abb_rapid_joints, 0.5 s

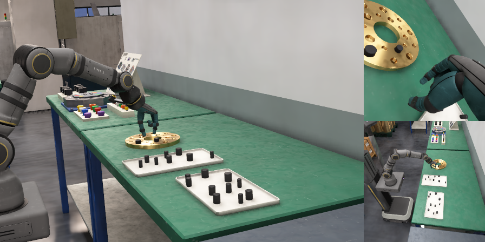R joints -7 25 16 90 -16 29 13, 565 195 79, 1 0 -100, 95 31 0, 17, tips 13 19 105, 13 60 106, 5 36 61. Torso joints 475. Base. Camera 71 -1336 441, 37 91 -20, 92 -38 -5
MoveAbsJ [-7.2,24.6,16.3,90.2,-16.2,29.5,13.3], vmax, fine, tool0;
g_MoveTo 17.2;
Set_thumb [13.2,18.6,104.6];
Set_index [13.0,60.5,105.9];
Set_middle [4.9,36.3,61.2];
Set_torso [475.3];
Set_base [0.0,0.0,0.0];

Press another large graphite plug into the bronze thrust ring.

MoveAbsJ [8.9,21.1,18.7,95.4,-6.7,27.8,-1.4], vmax, fine, tool0;
g_MoveTo 17.3;
Set_thumb [13.2,18.3,104.6];
Set_index [12.9,60.3,105.9];
Set_middle [4.8,36.5,61.9];
